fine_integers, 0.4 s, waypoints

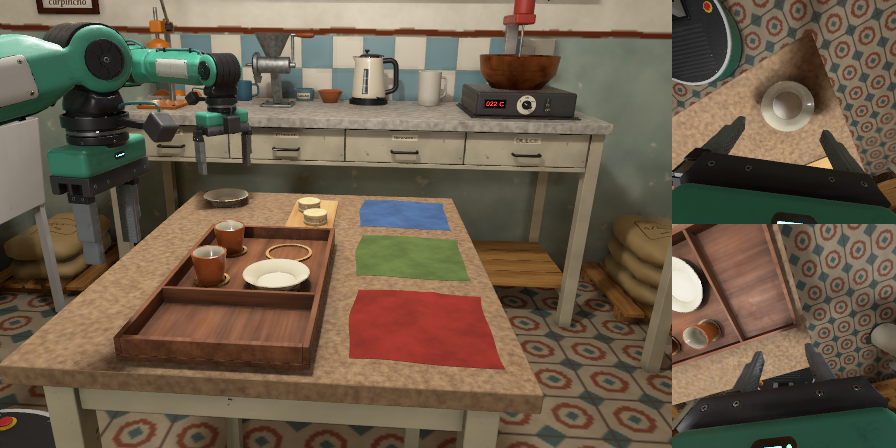R 592 -8 141, 0 0 -100, 18 -98 0, 60. L 368 545 95, 0 0 -100, 34 94 0, 110. Base. Camera 1058 -435 373, -37 87 -34, 92 39 1
59195,-766,14075,-31269,-2772,-46,6012,36802,54523,9504,5457,30909,-51,11000,0,0,0

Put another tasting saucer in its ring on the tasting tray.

59240,-781,14047,-31274,-2774,-40,6012,35915,55335,5380,5474,30948,-6,11000,-2,0,0
